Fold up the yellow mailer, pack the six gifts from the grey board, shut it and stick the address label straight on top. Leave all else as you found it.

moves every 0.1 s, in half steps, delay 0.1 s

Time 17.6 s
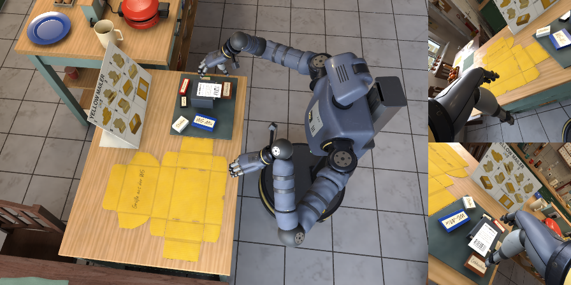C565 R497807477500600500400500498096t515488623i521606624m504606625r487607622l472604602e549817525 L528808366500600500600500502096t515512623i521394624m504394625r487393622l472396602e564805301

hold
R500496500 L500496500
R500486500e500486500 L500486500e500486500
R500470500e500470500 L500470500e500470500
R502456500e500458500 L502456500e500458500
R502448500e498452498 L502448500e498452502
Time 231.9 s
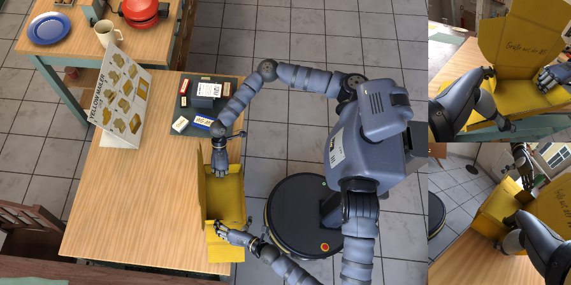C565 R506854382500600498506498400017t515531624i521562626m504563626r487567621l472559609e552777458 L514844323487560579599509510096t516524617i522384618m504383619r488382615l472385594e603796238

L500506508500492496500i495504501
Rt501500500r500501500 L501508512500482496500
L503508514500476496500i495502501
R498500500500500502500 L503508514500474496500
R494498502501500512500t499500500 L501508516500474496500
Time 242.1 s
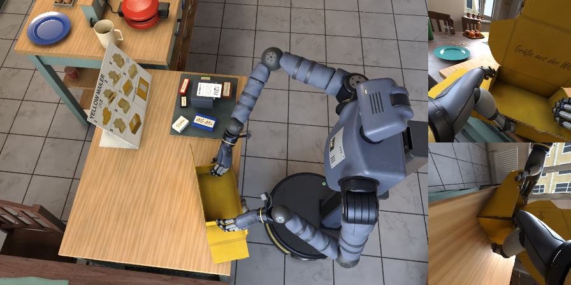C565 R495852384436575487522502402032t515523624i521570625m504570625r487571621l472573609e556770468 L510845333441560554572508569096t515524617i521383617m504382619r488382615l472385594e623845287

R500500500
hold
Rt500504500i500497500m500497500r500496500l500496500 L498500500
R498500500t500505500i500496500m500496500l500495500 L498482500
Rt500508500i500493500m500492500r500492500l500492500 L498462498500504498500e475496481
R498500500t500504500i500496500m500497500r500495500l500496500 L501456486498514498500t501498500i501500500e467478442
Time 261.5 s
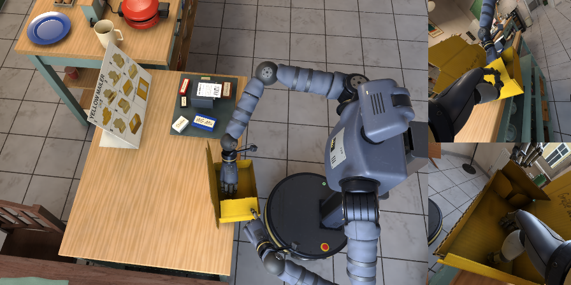C565 R515857367499600499502499400077t516500624i521590625m504592625r487592622l472593608e549769449 L535840316488595530534532412000t533422595i529391622m505460564r490463559l478463555e615812245

L495532512486500495500i500498499
L496522504490500496500
L498508500i500501500
L498488496502500502500i500504501
L496466490508502504500
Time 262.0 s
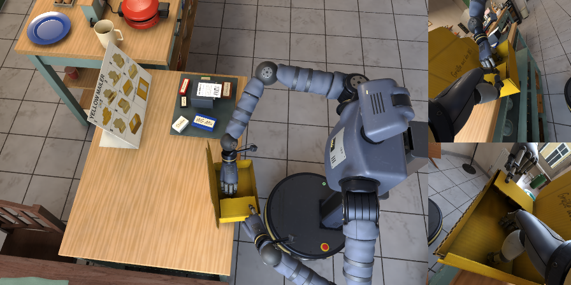C565 R515857367499600499502499400077t516500624i521591625m504592625r487592622l472593608e548769449 L534844319491597522536524410000t533422595i529385619m505460564r490463559l478463555e611811244

L495444472508504502500i500504501
L494432456508508502500i500503501
L490434452512512503500i500502501
L484442459518514505500i500502501
L479452471522514505500i500501501
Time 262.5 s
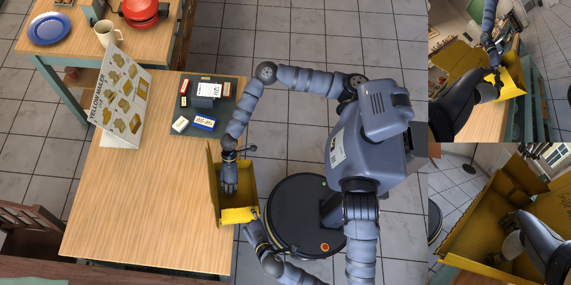C565 R515857367499600499502499400077t516500624i521591625m504592625r487592622l472593608e548769449 L533828310489594532528534410000t533422595i529391621m505460564r490463559l478463555e612809243

L477464481524514505500i500499500
L479472483524514505500
L481480479524512505500
L482494465526512505500
L488510453526510505500
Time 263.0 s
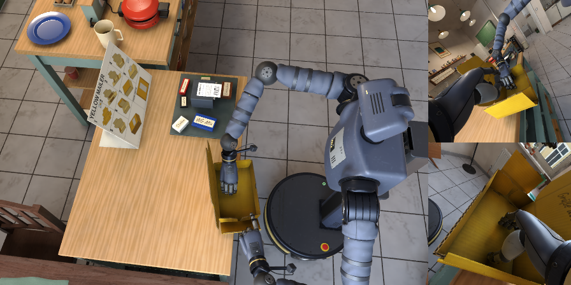C565 R515857367499600499502499400077t516500624i521591625m504592625r487592622l472593608e548769449 L529819305490584554515555418000t533422595i529390621m505460564r490463559l478463555e608815247

L494522450522506503500e505520514
L500528456516502501500e508512510
L501522474
L498510492
hold
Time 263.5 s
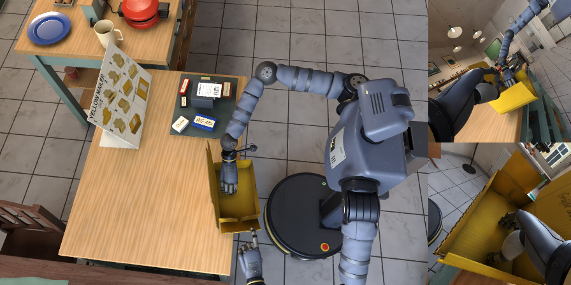C565 R515857367499600499502499400077t516500624i521591625m504592625r487592622l472593608e548769449 L529823295490574566511567427000t533422595i529390621m505460564r490463559l478463555e609818249

hold
L496502500500500500500
Lt500506508i499501501m500501505r500500501
Lt497528524i496502502m500499526r500504510l500502503
Lt491554530i494503502m499474552r499491545l501502527
Lt487573520i494504502m499441552r496454561l498479550
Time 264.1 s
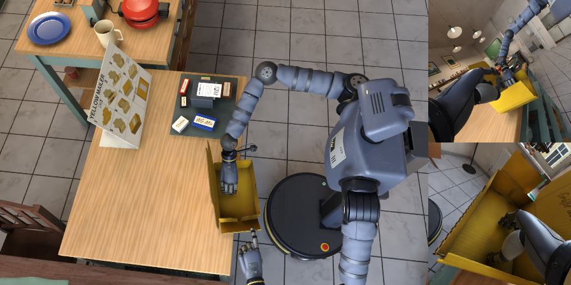C565 R515857367499600499502499400077t516500624i521591625m504592625r487592622l472593608e548769449 L529824295490574566511567426000t532431605i528391622m506462573r490464562l478463556e609818249

Lt487555507m499444531r498429546l491441544
Lt490536498r499441515l493438520
Lt495517496m500483500r500472499l497456496
Lt498510498m500490500r500491498l501485495
Ll501493497
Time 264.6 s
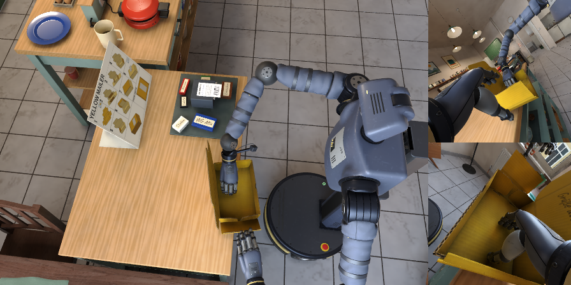C565 R515857367499600499502499400077t516500624i521591625m504592625r487592622l472593608e548769449 L529824295490574566511567426096t516509624i522394624m504398626r488395622l471400605e609818249

Ll500497498
hold
hold
Lt499485502i499511501m500508500r500508500l500507503
L494504502t499482502i499515501m500512500r500512500l500511505
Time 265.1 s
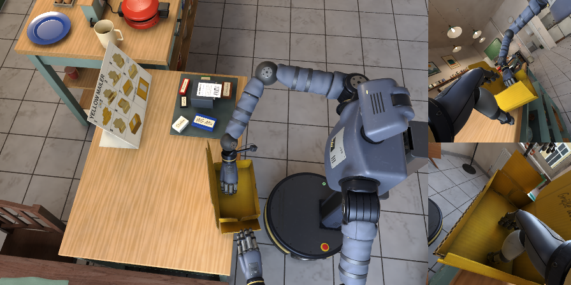C565 R515857367499600499502499400077t516500624i521591625m504592625r487592622l472593608e548769449 L529824295490574566511567426096t516512623i522395625m504394626r488394622l473399604e609818249

L492508504t500484501i500513500m500511499r500512500l500512504
L490510504t500489500i500511500m500511500r500512500l500513501
L488512507500502500500t500488500i500512500m500512500r500512500l500512500
L488512509500504500500t500487500i500512500m500512500r500512500l500510500
L488514509t500489500i500512500m500512500r500512500l500504500
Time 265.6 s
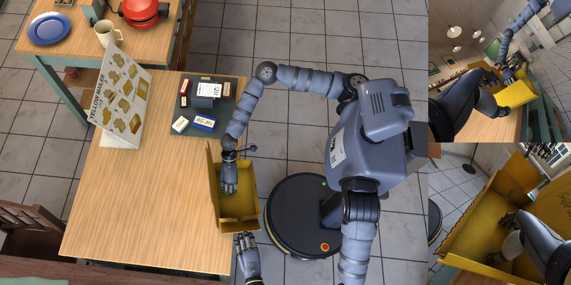C565 R515857367499600499502499400077t516500624i521591625m504592625r487592622l472593608e548769449 L527826296490574566510567426056t515487625i521419625m504414626r488415622l473422609e607819250

L490516506t500492500i500505500m500512500r500512500l500504500
L494536502506500500500t500498500i500505500m500505500r500505500
L496556500512500501500i500502500r500502500l500499500
L494570508516500501500i500501500m500501500
L493568522516500501500t500505500i500495500m500497500r500496500l500494500
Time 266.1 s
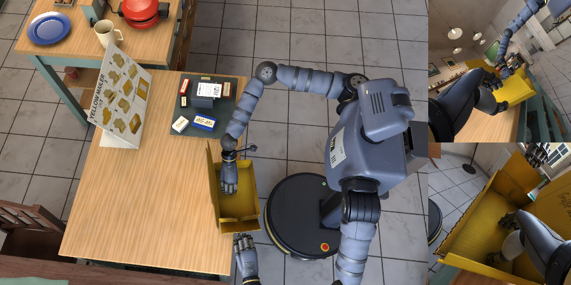C565 R515857367499600499502499400077t516500624i521591625m504592625r487592622l472593608e548769449 L527833297491571570509570429037t515479625i521428625m504426626r488426622l473426609e606822253

L492552540512500501500l500496500
L493532552508500502500t500503500r500497500e497524526
L491514557508500500500t500505500i500495500m500496500r500496500l500496500e497518520
L491500555506500500500t500503500i500497500r500497500l500497500
L492494550504500500500t500506500i500493500m500495500r500495500l500495500
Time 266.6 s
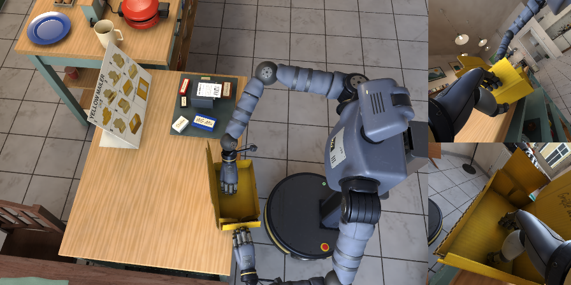C565 R515857367499600499502499400077t516500624i521591625m504592625r487592622l472593608e548769449 L525844309490562578508578438049t515485625i521422625m504421626r488421622l473419609e605831263

L494490548504500500500t500503500i500495500m500497500r500497500l500497500
L494486544i500495500
L492486540t500498500i500499500m500501500r500502500l500502500
L492488538t501493500i500504500m500502500r500502500
L494492536496500500500t501488499i500507500m500503500r500506500l500506500
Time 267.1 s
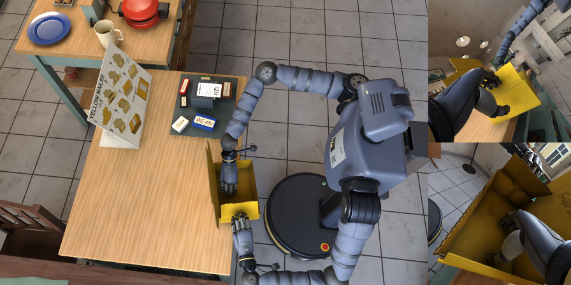C565 R515857367499600499502499400077t516500624i521591625m504592625r487592622l472593608e548769449 L524840321490561579508580440055t515487625i521417625m504418626r488418622l473417609e604834266

L493502528486500499500t501483497i500510499m500505499
L495512518478500497500t501483497i500510499m500506499r500506500l500506500
L494518510472500495500t501484496i500511498m500508498r500506500l500506500
L494520508468500496500t500492498i500507499m500505499
L496518510464500496500t500502501i500502500m500501501
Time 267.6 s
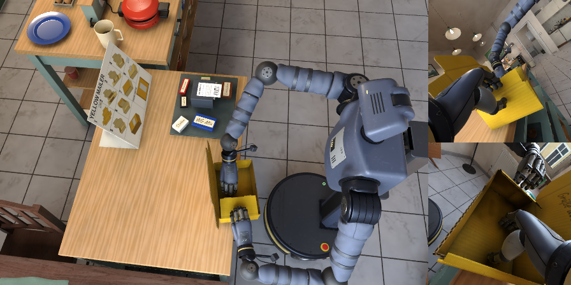C565 R515857367499600499502499400077t516500624i521591625m503592625r487592622l472593608e548769449 L524841326491572569509570429028t516469622i521427625m504426624r488426622l472425609e603832264

L497516512464500496500t499509502i500499500m500499501e482468467
L496514510476500495500t499508502e487478479
Lt500504501e496492494
L496514502498500498500m500500501
L496514502
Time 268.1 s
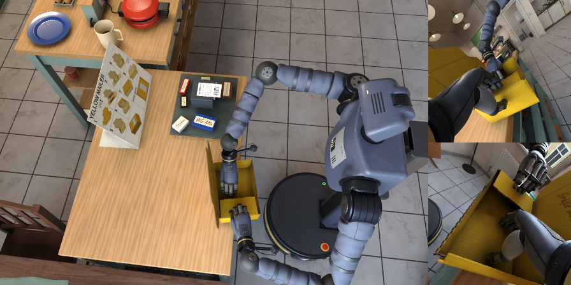C565 R515857367499600499502499400077t516500624i521591625m503592625r487592622l472593608e548769449 L524843327493585552510552415034t515474623i521427624m504425624r488428622l472427609e599826258

hold
hold
hold
Lr500501500
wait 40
L496504504492500496500
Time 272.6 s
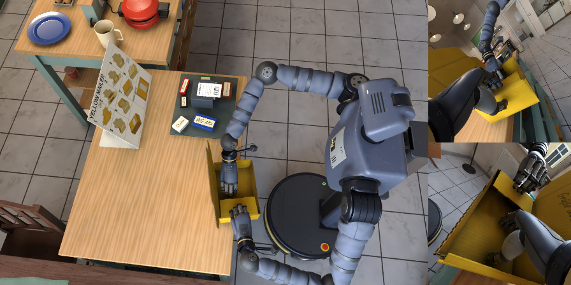C565 R515857367499600499502499400077t516500624i521591625m503592625r487592622l472593608e548769449 L524843327493585552510552415035t515475624i521427624m504424625r488428622l472427609e600826258

L494498508488500497500t500509501i500496501m500499501r500494500l500494500
L495498514482500497500r500492500
L495502514478500497500t500506501r500495500l500496500
L494506510478500497500i500500501
L494512506478500495500t500498500i500501500r500504500l500502500
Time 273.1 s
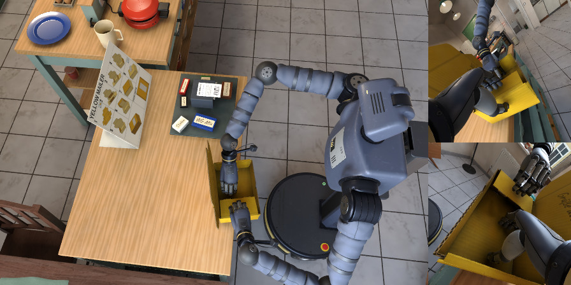C565 R515857367499600499502499400077t516500624i521591625m503592625r487592622l472593608e548769449 L523842329494592539511540409045t515483625i521423625m504423625r488422622l472421610e596823256

L496516504478500495500t500493499i500503500m500501500r500506500l500505500
L496518502478500497500t500496500i500505500m500501500r500504500l500502500
L496520500478500497500t500493499i500505500m500502500r500504500l500504500
L496520500480500497500i500504499
L498516498488500497500
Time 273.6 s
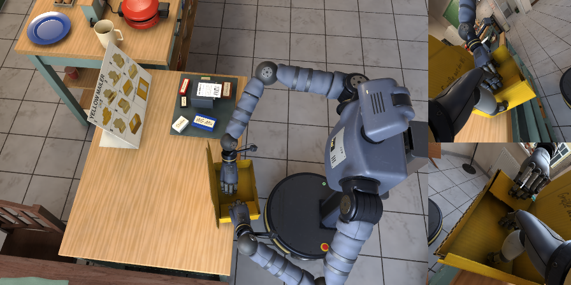C565 R515857367499600499502499400077t516500624i521591625m503592625r487592622l472593608e548769449 L523846329497598520512521403037t515477624i521427626m504424625r488428622l472426610e590819255

Lt500495499i500504499m500503499r500502500l500503500
L496508500
Lm500502500
Lr500502499
L496508500498500500500m500501500
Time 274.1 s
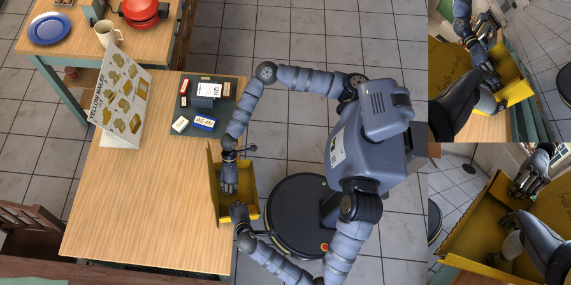C565 R515857367499600499502499400077t516500624i521591625m503592625r487592622l472593608e548769449 L523847329497599517512517402032t515475624i521429625m504427625r488430622l472430610e588819255

L496516502492500498500t500496500l500501500
L496524504486500497500m500501500r500501500
L496528504484500497500t501496499i500503500m500501500
L496528504484500497500t501494499m500502500l501501500
L496528504486500497500t501492499i500504500m500502500
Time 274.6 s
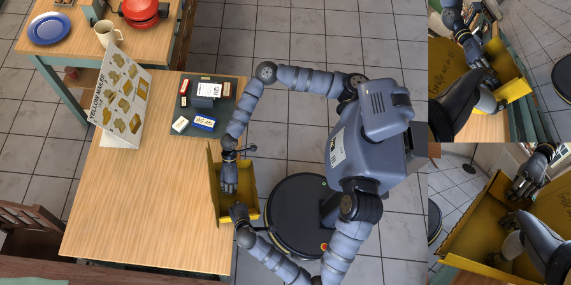C565 R515857367499600499502499400077t516500624i521591625m503592625r487592622l472593608e548769449 L523851329499600505513505401030t515474624i521430625m504429625r487430621l472431610e585819256

L494524502488502499500t501492499m500502500r500501500l500501500
L496516498494506498500t501490498i500505500m500502500r500502500l500502500
L496508496498508498500t501488497i500506499m500503499r500501500
L496504496t501488497i500507499m500503500r500501500l500502500
L498502496t500488497m500503500r500501500l500502500
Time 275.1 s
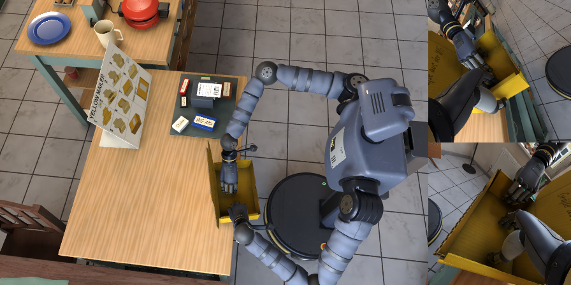C565 R515857367499600499502499400077t516500624i521591625m503592625r487592622l472593608e548769449 L523854328500600499509499400022t516469623i521434625m504432624r488432621l472433610e584819257

L498498496t500488497i499507498m500503500
L498496496t500487496i499510497m500504499r500501500l500502500
L498494496t501486496i500511497m500505498r500502500l500502500
L496492496t501486495i500512497m500506498
L496492498t501485495i500513497m500507498r500502500
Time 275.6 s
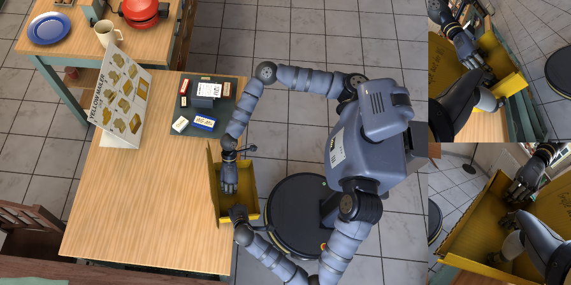C565 R515857367499600499502499400077t516500624i521591625m504592625r487592622l472593608e548769449 L523853327500600500509500400018t516466623i521434625m504433625r487433621l472436610e584818256

Lt501485494i499513496r500503499l500501500
L496496498t501484494i499513496m500506498
Lt501482494i499513496m500506498l500502500
Lt502482493i500513496
Lt502481493i500514496m500506498
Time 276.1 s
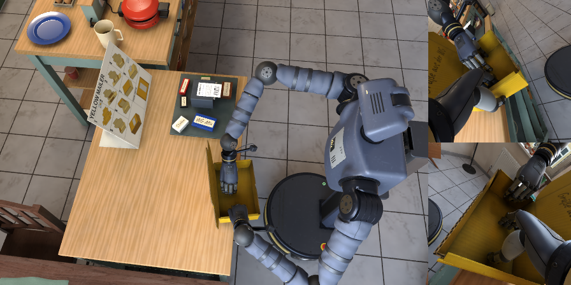C565 R515857367499600499502499400077t516500624i521591625m503592625r487592622l472593608e548769449 L523852326500600499509499400012t516463623i521437625m504437624r487436621l472438610e584818256

Lt502480492i499514495m500506498r500501500l500501500
Lt502479491i499514495m501506498l500501500
Lt502478490i499513495m501506498r500501500l500502500
Lt502478490i500512496r500502500
R502522506 Lt502477489i500513495m500505498l500502500
R502504506e502508508 Lt502476489
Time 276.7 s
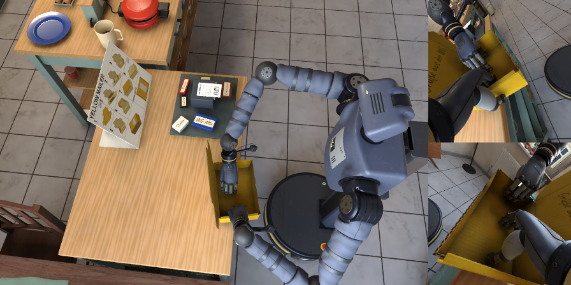C565 R515857367499600499502499400077t516500624i521591625m503592625r487592622l472593608e548769449 L523852326500600499509499400005t516461622i521442624m505441623r488438621l472440610e584818256

R504482506e503498516 L498500504t502475489i499514495m500505498r500502500
R502450504t500501500i500501500 Lm500506498l501503499
R502420500m501500500
R504406498 Li499515494r500502500
R506408502500502500500t500499501i500501500m500501500r500501500l500501500e511438514
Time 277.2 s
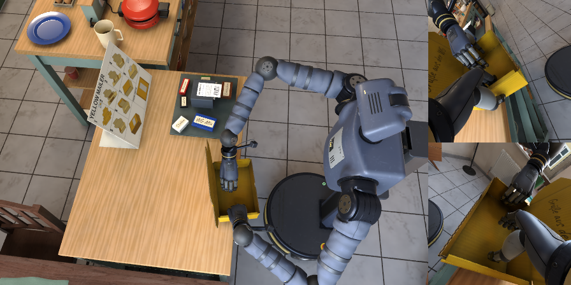C565 R515845368499600499502499400075t515502624i521592625m504592626r487592622l472593608e550761453 L523852326500600500509500400004t516460623i522442625m504441624r487440621l472442609e584818256

R515418519500512500500e521426527
R528432543500522498500t500499500i500501500m500501500r500502500l500501500e534422544 L498502502r500503499
R539450560500530498500e547420554 L496500502
R543466568500534500500t500499500i500501500m500502500l500502499e553424552 L492500502500502500500
R545474570500536500500i500501500e558428547 L482500505500504500500
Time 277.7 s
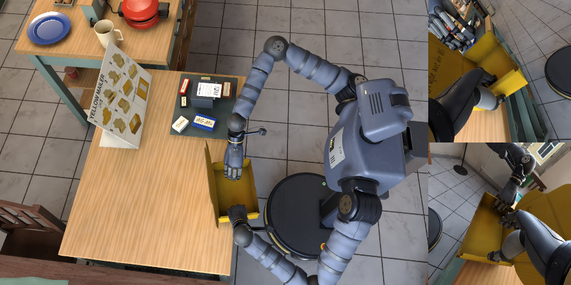C565 R521827376499600499488499401077t515501625i521593626m504592626r487594622l472594607e557744462 L522852326500600500509500400004t516460623i522442625m504441624r487441621l472442609e583818256

R547476566500534498500t500499500i500501500r500501500e562428541 L472500505500504500500
R541478556500530498500t500499500i500501500e555442529 L466500506500506502500
R530482543500524500500e545454520 L460498508500506502500
R517490525e524474509 L454498510500508500500
R506498510502504498500e508492502 L451500512500508500500
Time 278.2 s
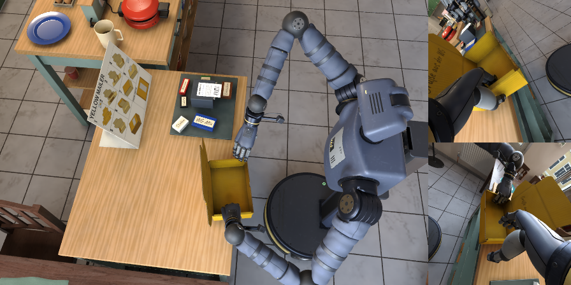C565 R532820392498600498459498409080t515499625i521594626m504594626r487595622l472596607e573726472 L514852328500600500503500400004t516460623i522442625m504441624r487441621l472442609e574819263

L448502510500508500500
L448502510498508500500
L448500510498508502500t500476489i498516494
L452500510500508502500
L454500510500508500500
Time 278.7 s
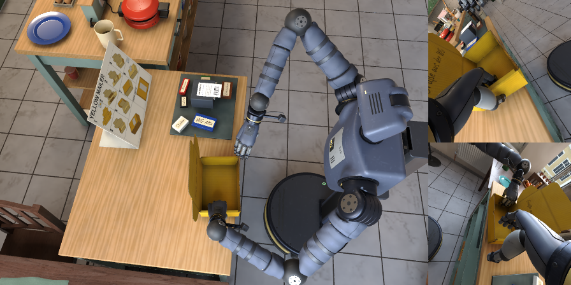C565 R532820393499600499458499409080t515499625i521594626m504594626r487595622l472596607e573726472 L501852331500600500495500400004t516460623i522442625m504441624r487441621l472442609e565819271

L456500510500508500500
L462500508500506502500
L468500506500504502500
L478500505500504502500
L486500503
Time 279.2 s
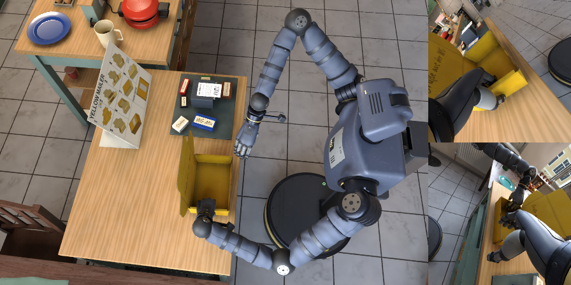C565 R533820393499600499458499409080t515499625i521594626m504594626r487595622l472596607e573726472 L490852333500600500488500401004t516461623i522442625m504442624r487441621l472442609e555815280

hold
L498500500500500500500r501503499
hold
hold
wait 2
R498500500 L504500500
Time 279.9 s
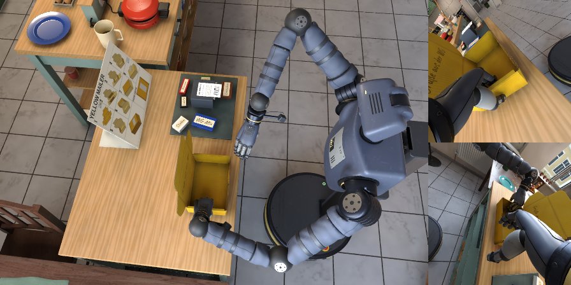C565 R533820393499600499458499409080t515499625i521594626m504594626r487595622l472596607e573726472 L489852333500600500487500401004t516461623i522442625m504442624r488442621l472442609e554815281

hold
hold
L500508498
L500518498
L500522498
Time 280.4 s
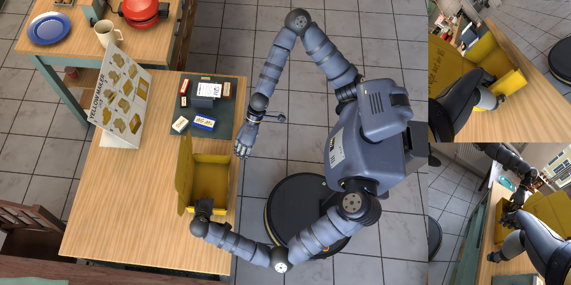C565 R532820393499600499458499409080t515499625i521594626m504594626r487595622l472596607e573726472 L489853333500600500487500401004t516461623i522442625m504442623r488442621l472443609e554815281

L500524498
L500528498
L500530498t503476489i499513495m500504499r500501500
L500530498t502480491i499511495m500503499
Lt502483493i499510496m500502500
